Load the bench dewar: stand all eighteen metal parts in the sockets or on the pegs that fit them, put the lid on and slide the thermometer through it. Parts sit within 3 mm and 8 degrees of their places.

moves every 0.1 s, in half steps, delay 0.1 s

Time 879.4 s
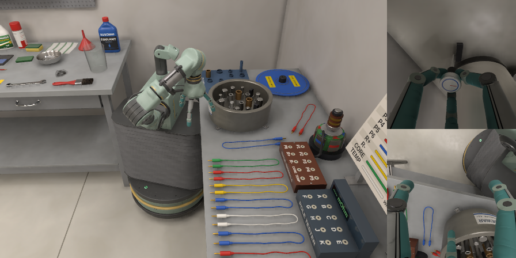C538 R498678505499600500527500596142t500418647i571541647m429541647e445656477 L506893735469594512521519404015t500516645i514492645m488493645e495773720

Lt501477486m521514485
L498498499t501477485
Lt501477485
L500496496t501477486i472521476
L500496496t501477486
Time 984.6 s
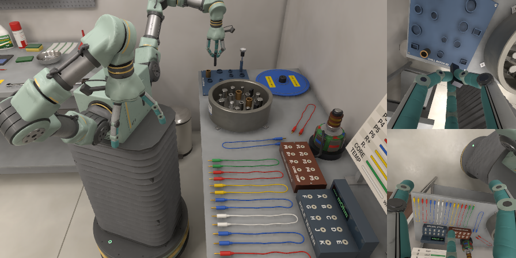C538 R457617406499600500534500594142t500418647i571541647m429541647e402595383 L527663611500600501574501433006t500514646i505497642m489494646e457594620

L510498393498530499500
L510496393498530499500
L510496393498532499500t499489495i499502499m509513493e549494477
L510494393498532499500e555504484
L511494395500532500500
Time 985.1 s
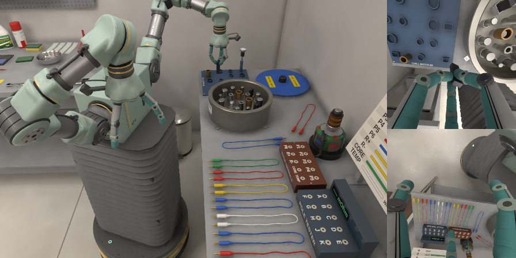C538 R457617406499600500534500594142t500418647i571541647m429541647e402595383 L529663592501600501560500420005t500514646i505498643m489494646e464592616

L512496398498530499500t499490495i500501500m508511494
L512496398497530501500t499490495
L513496396497528501500t499491495i501500500m507510494e563496461
L512494393498526499500t499491495m507509494e568500459
L512496392498524499500t499492496i501499501m507509495e574508461
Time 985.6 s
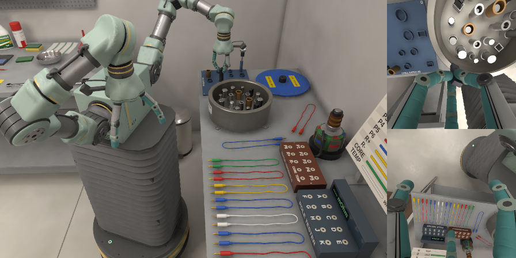C538 R457617406499600500534500594142t500418647i571541647m429541647e402595383 L532663569500600501540501408006t500514646i506498643m489494646e475590610

L512496392498522499500t499489494i499500499m509511493e573508457
L512498393498518499500t499487493i492503495m512512491e574510450
L513498394498512499500e575514447
L511498395t499488494i494503497m512513491e576518445
L511508402t499487493e576526449
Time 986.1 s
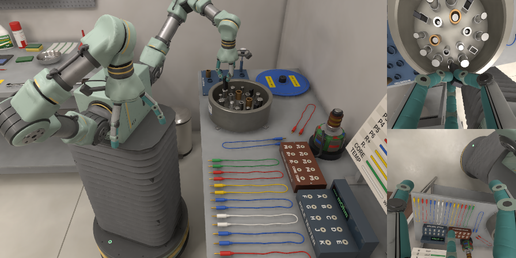C538 R457617406499600500534500594142t500418647i571541647m429541647e402595383 L536663547500600501528501404005t500513645i505498642m489493646e489591601

L507520413t499487493e571526452
L505538434m512514491
L504548455t499488494
L501554475
L499552487t499488494i496502497m511513491
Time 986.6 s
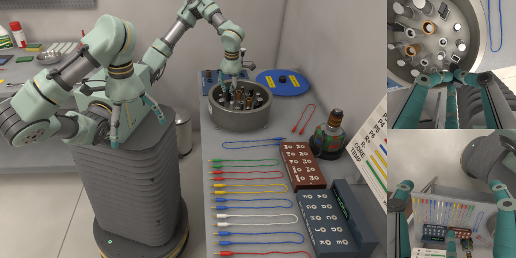C538 R457617406499600500534500594142t500418647i571541647m429541647e402594382 L538669532500600501527500404005t500513645i505498642m489494646e502596592

L498546495
L498538499
L497528501
L499518502t499487493i496503497m512514491
L497510501
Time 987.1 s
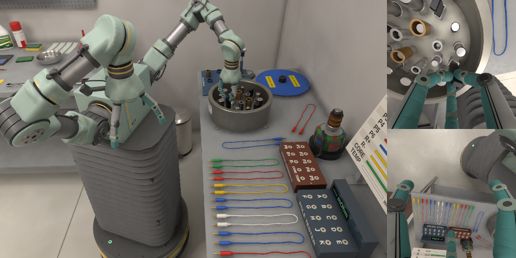C538 R457617406499600500534500594142t500418647i571541647m429541647e402595382 L538678531500600500527500404005t500513645i505498642m489494646e506599591

hold
hold
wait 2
L499496502499500504500
L501498503496500505500
L500502504495500509500
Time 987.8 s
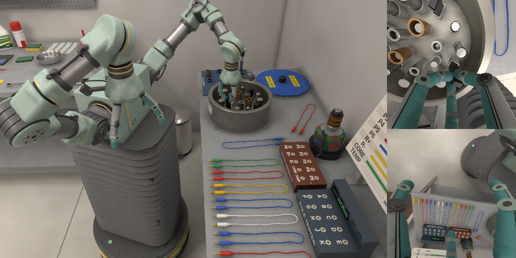C538 R457617406499600500534500594142t500418647i571541647m429541647e402595382 L538679531500600500527500404005t500513645i505498642m489494646e507600591

L500506506492500510500
L499508508494500511500
L500508506494500511500
L499506504495500507500
L497504501496500505500
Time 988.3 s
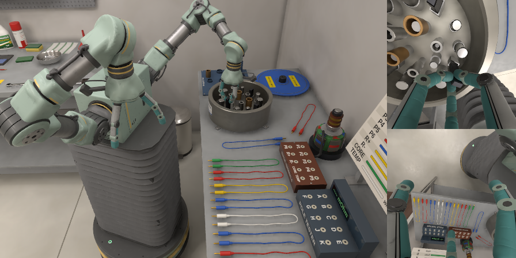C538 R457617406499600500534500594142t500418647i571541647m429541647e402595382 L538681532494600496527498404005t500513645i505498642m489494646e508603593

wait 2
L497498501
hold
Lt499487493i497502498
hold
L497498501
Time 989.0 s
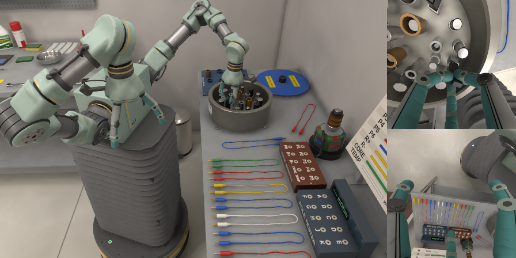C538 R457617406499600500534500594142t500418647i571541647m429541647e402595382 L538682532491599494527497404005t500513645i505498642m489494646e508604594

hold
L497502501
L497504501t499488493
L497506501
L498508499
L497510501
L499516502t499488494e511516500
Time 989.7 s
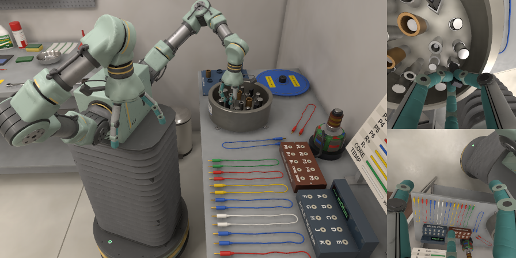C538 R457617406499600500534500594142t500418647i571541647m429541647e402595382 L538683532491599494527497404005t500513645i505498642m489494646e509604594

L499518502
L499520502
L500518500t499487493i497503498m512515490
L498514499
L498510499t499487494
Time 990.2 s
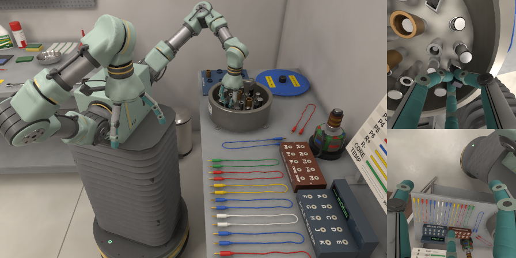C538 R457617406499600500534500594142t500418647i571541647m429541647e402595383 L538687532491599494527497404005t500513645i505498642m489494646e510607594

L498506499t499488494m511514491
L497504501
Lt499487493
hold
hold
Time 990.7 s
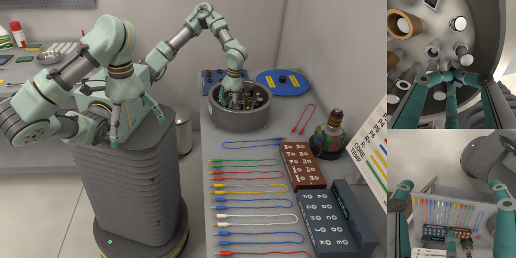C538 R457617406499600500534500594142t500418647i571541647m429541647e402595383 L538689532491599494527497404005t500513646i505498642m489494646e511608594

Lt499487493m512514490
Lt499488493
Lt499491495i498502498m510509493
Lt500497498i499501499m503504498
Lt500501500i501500500m499500500
L500498500t500502500i502499500m498499500
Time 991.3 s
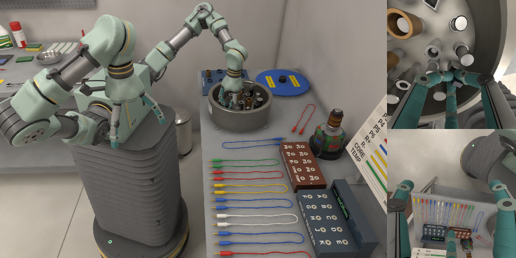C538 R457617406499600500534500594142t500418647i571541647m429541647e402595383 L538689532491599494527497404006t500514646i506498642m489493646e511608594

Lt500502500i503498500m498499500
hold
Lm499500500
Lt500499500
hold
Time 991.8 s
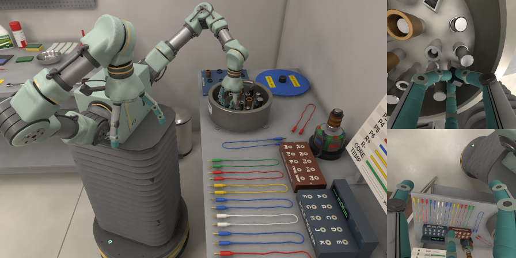C538 R457617406499600500534500594142t500418647i571541647m429541647e402595383 L538689532491599494527497404012t500517646i508496642m486492646e511608594

hold
L496488500
L496478500
L496462500
L497448503
L495432513
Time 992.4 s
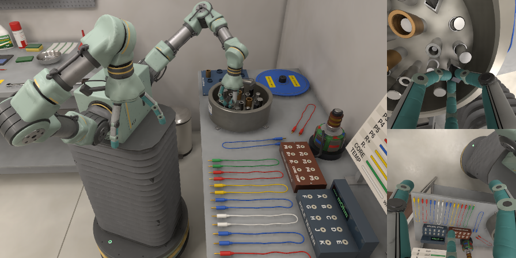C538 R457617406499600500534500594142t500418647i571541647m429541647e402595383 L538686532491599494527497404012t500516646i509496642m486492646e510607594

L494426528t500501500i503498502m499499500
L489436560t500502501i505496503m498499500
L484454590t500505501i508494503m495497500e451506569
L481476615500498500500t500513500i514491502m489494500
L480490625503494499500t500512500
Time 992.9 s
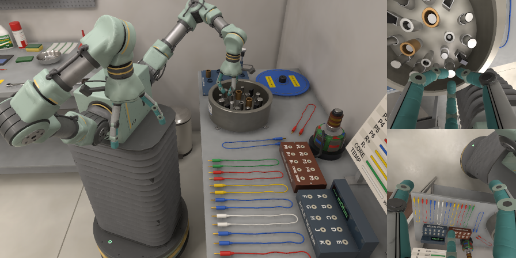C538 R457617406499600500534500594142t500418647i571541647m429541647e402595383 L536674541492599494527496404022t500519647i515492645m483490646e503603600

L478498628503488499500i509495501
L476500628505484498500m497498500
L474498627505482498500
L474498627505480498500e430556581
L474496627506478496500
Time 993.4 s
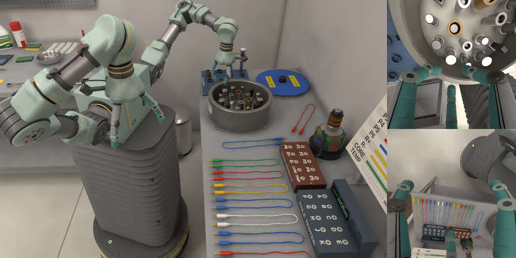C538 R457617406499600500534500594142t500418647i571541647m429541647e402595383 L532674566494600494536497407043t500530646i526486646m475485646e489610619

L476498630506476496500
R497498501 L476496630508476496500
L478496628508474496500
L476496630508474496500
L473498631508476496500
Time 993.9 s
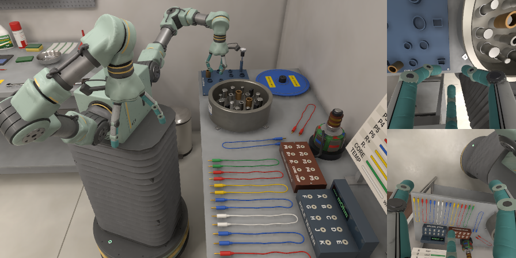C538 R457617406499600500534500594142t500418647i571541647m429541647e402595383 L528673592497600496550498414044t500530646i526485646m474485646e474622633

L471500632508478496500
L471500632506480496500
L474498633505480498500
L477498632505484498500
L475508625
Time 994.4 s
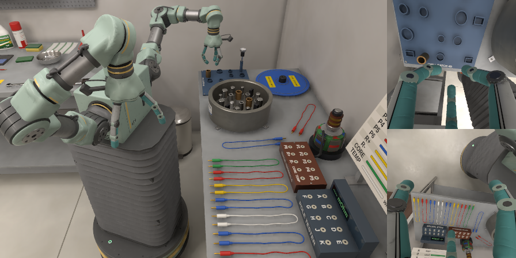C538 R457617406499600500534500594142t500418647i571541647m429541647e402595383 L523674617500600498562499422044t500530646i526485646m474485646e457622638

L477522613
L480542589503498499500e472518511
L485558563
L491568537
L495568519
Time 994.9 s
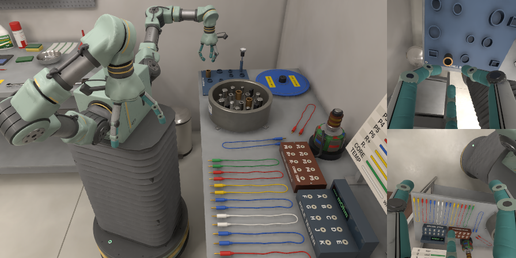C538 R457617406499600500534500594142t500418647i571541647m429541647e402595383 L519679636500600500565500424044t500530646i526485646m474485646e449622639

L497558508
L497548501
L496534499
L496524499
hold
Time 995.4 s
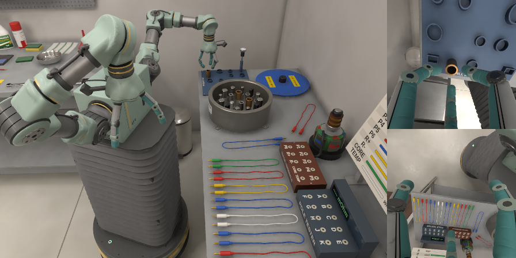C538 R457617406499600500534500594142t500418647i571541647m429541647e402595382 L519692639500600500565500424044t500530646i526485646m474485646e449627640

hold
hold
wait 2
L498502499
L496506499
L496514499
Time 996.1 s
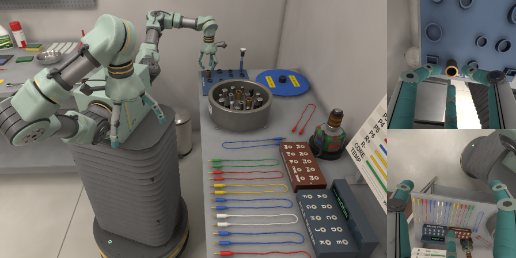C538 R457617406499600500534500594142t500418647i571541647m429541647e402595382 L519694639500600500565500424044t500530646i526485646m474485646e449628641

L497518497
L497524497
L497526497
L496526499e503518503
L496522499
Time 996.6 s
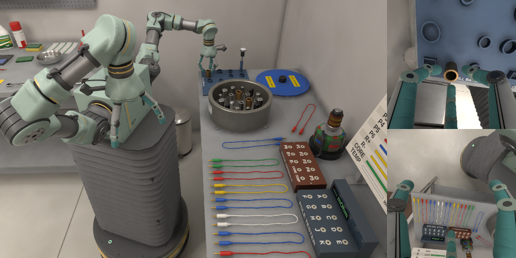C538 R457617406499600500534500594142t500418647i571541647m429541647e402595382 L519698638500600500565500424044t500530646i526485646m474485646e449630641

L498516499
L497510501500500500500
L497506501
hold
hold
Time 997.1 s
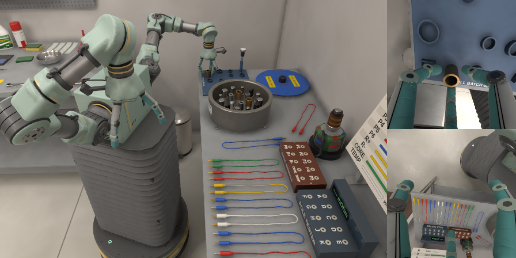C538 R457617406499600500534500594142t500418647i571541647m429541647e402595383 L519702638500600500565500424044t500530646i526485646m474485646e449632641

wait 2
Lt500492500i493504500m507504500
Lt500498499i498501499m502501499
Lt500492497i489506496m510506496
Lt500496500i496502500m504502500
Lt500498501i498501501m501501501
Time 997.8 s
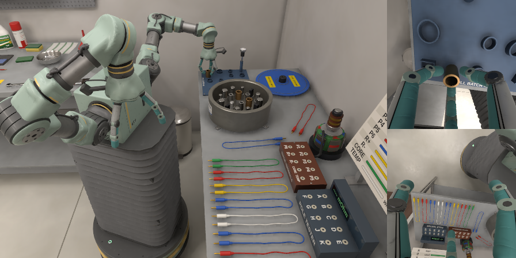C538 R457617406499600500534500594142t500418647i571541647m429541647e402595383 L519702638500600500565500424035t500526646i522488646m478487646e449632641

Lt500502501i500500501m500500501
Lt500494497i490506495m510506495
Lt500486493i482510489m518511489
L498492499t500484493i480511488m520511488
L499480497t500485493
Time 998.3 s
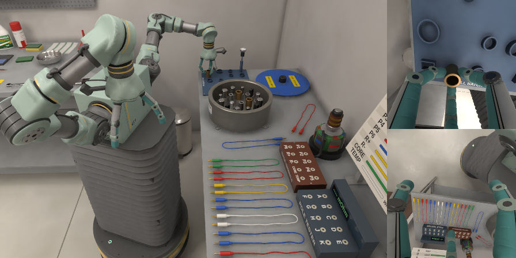C538 R457617406499600500534500594142t500418647i571541647m429541647e402595383 L519702639500600500565500424025t500522645i516491644m483490644e449632641

L499466497i482510490m518510490
L496450499
L496432499
L498414499
L500398494e500464489
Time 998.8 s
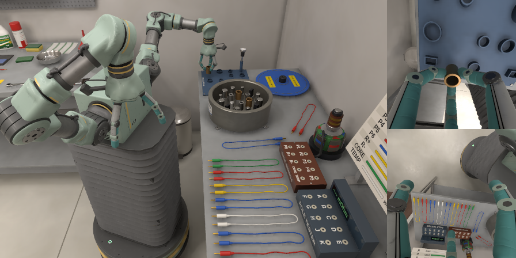C538 R457617406499600500534500594142t500418647i571541647m429541647e402595383 L519696638500600500565500424024t500521645i516491644m483490644e449629641

L500386489
L502388471500502500500
L507400445500508500500
L514424416500516500500
L521452397500524500500
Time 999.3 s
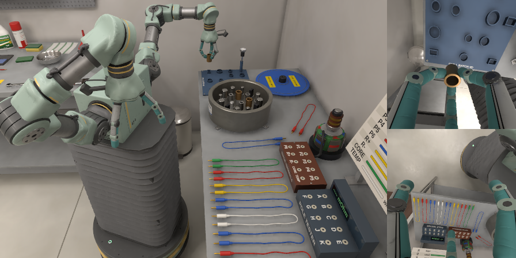C538 R457617406499600500534500594142t500418647i571541647m429541647e402595383 L520674634500600500563500423024t500521645i516491644m483490644e449621638

L523476385500530500500e551500495
L527490382500534500500
L527496380498536499500
L525498379498538499500
L525498379498540499500
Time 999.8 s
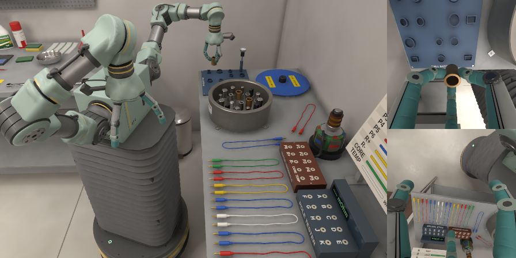C538 R457617406499600500534500594142t500418647i571541647m429541647e402595382 L525670611500600501545501411024t500521645i516491644m483490644e459619636

L528496378498540499500
L528494378498540499500
L529494376498540499500
L527494376498538499500
L529496376498538499500
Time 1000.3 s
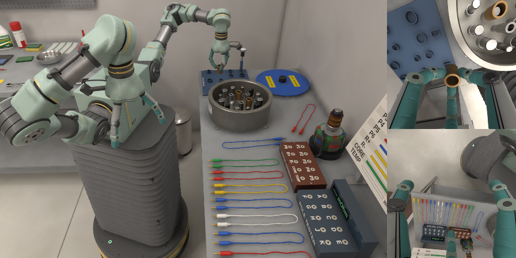C538 R457617406499600500534500594142t500418647i571541647m429541647e402595382 L531670587500600501520501402024t500521645i516490644m483490644e475617631

L529496376498534499500
L527496376498532499500
L527496376498526499500i483511490
L525496379498520499500
L525498386e565470415
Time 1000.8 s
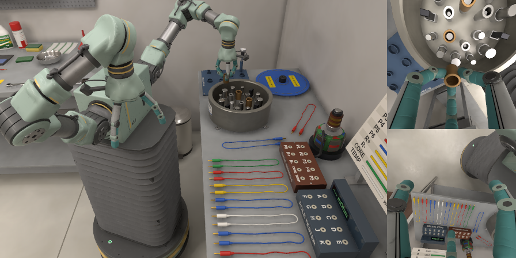C538 R457617406499600500534500594142t500418647i571541647m429541647e402595382 L537670565500600501499501400024t500521645i516491644m483490644e489606616

L522502393
L519512407
L516524421
L511534442
L507540464
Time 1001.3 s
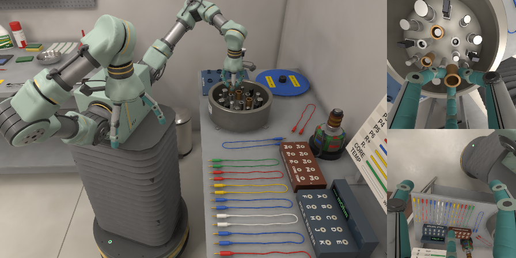C538 R457617406499600500534500594142t500418647i571541647m429541647e402595383 L542671544500600501494501400024t500521645i516491644m483490644e501601600

L504538484
L501532496
L499520502
L497510503498500499500
L497502501
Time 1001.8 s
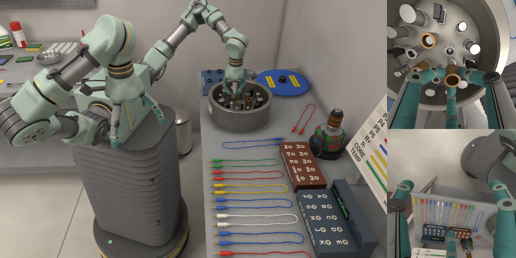C538 R457617406499600500534500594142t500418647i571541647m429541647e402595383 L543679540500600501494501400024t500521645i516491644m483490644e506603597

hold
hold
L499498504499500502500
L498502506500500504500
L498504506500500506500
L498506506500500506500
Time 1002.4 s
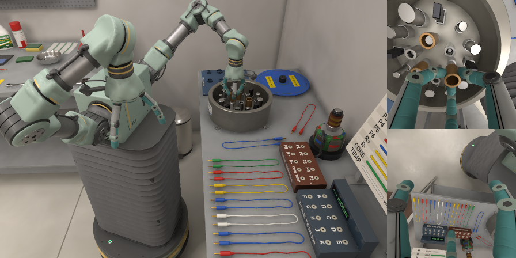C538 R457617406499600500534500594142t500418647i571541647m429541647e402595383 L543680540500600500494500400024t500521645i516491644m483490644e506604597

L497506503500500506500t500485492i483511490m517511490
L497506503
L497506503
L497506501
L497508501
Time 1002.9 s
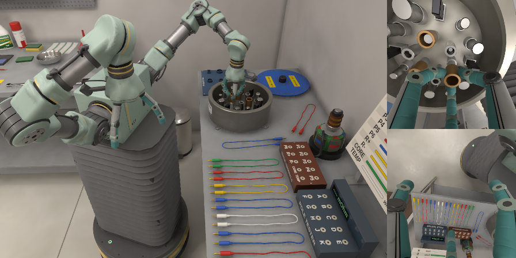C538 R457617406499600500534500594142t500418647i571541647m429541647e402595383 L543682541495600500494500400024t500521644i517491644m483490644e507605597

L497510501
L497514501
L497516501
L497518501
L497518501
